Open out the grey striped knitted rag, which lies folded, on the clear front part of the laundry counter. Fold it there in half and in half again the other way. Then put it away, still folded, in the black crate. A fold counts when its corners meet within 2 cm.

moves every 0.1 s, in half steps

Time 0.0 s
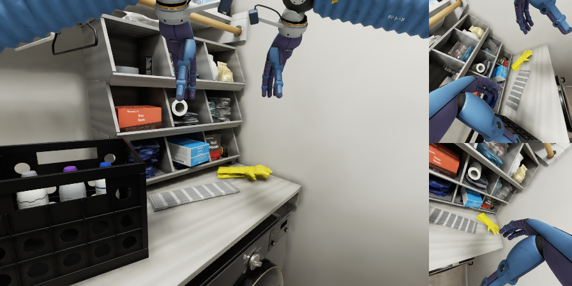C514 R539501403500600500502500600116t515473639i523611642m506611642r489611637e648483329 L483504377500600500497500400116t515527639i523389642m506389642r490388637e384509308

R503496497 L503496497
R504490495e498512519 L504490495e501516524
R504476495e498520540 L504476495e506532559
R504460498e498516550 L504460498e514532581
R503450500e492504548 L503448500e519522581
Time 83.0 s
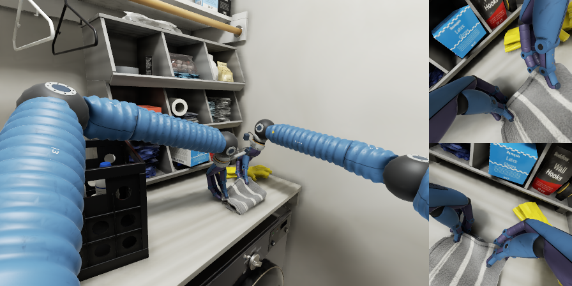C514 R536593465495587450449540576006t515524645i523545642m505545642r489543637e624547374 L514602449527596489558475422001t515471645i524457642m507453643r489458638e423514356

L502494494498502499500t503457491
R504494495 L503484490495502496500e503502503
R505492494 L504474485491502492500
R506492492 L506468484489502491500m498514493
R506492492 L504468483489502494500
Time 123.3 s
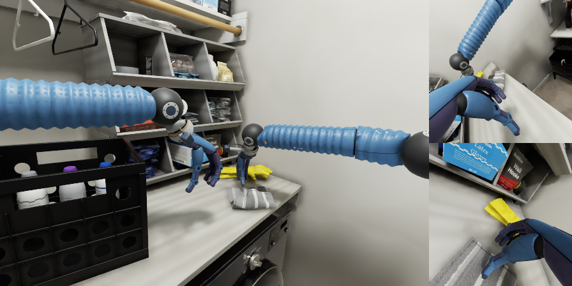C514 R534597471500600490498510600059t515504643i523578642m506578642r490579637e629531370 L493565391500600500422500438059t515495644i523422642m506422642r490421638e374512307

R503530497500498500500
R502524494
R502520494
R503510497
hold
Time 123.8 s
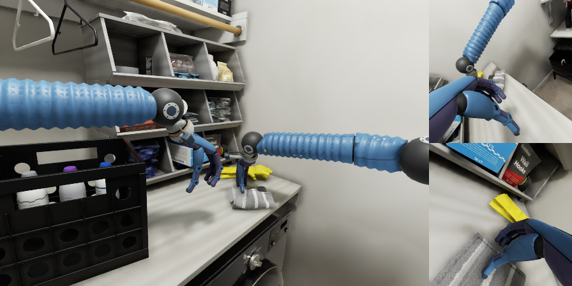C514 R534603471500600490497510599059t515504643i523578642m506578642r490579637e630534371 L493565391500600500422500438059t515495644i523422642m506422642r490421638e374512307

hold
hold
R502498494t500503500i500497500m500496500r500497500
R502498491499500502500t500505500i500495500m500495500r500495500
R503498490m500495500r500495500
R502498491t501505500i500495500m500495500r500495500
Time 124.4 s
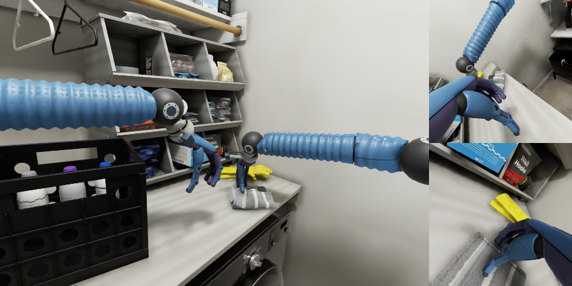C514 R534603470500599489497511599050t514508644i523573642m506573642r490574637e630534371 L493565391500600500422500438059t515495644i523422642m506422642r490421638e374512307

R502498491498500499500t500505500i500496500m500495500r500495500 L503496497
R502498491t500505500i500496500m500495500r500495500
R504498493497500500500t500505500i500496500m500495500r500495500
R504500493t500505500i500496500m500495500r500495500
R504500493497500500500t500505500i500496500m500495500r500495500
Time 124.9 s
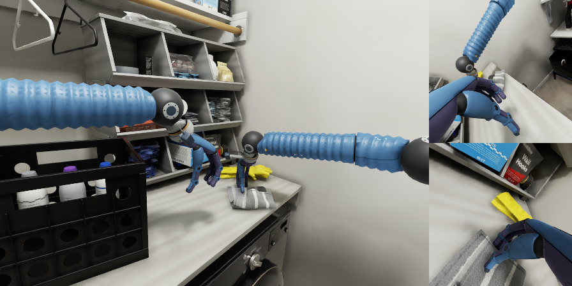C514 R534603468500599487497513599036t515515644i523567642m506565642r490566637e631534371 L493565391500600500422500438059t515495644i523422642m506422642r490421638e374512307

R502498491497500500500t500505500i500496500m500495500r500495500
R501498493497500500500t500505500i500496500m500495500r500495500
R502500494497500500500t500505500i500496500m500495500r500495500
R504500493496500499500t500505500i500495500m500495500r500495500
R502498491494500501500t500505500i500495500m500494500r500495500
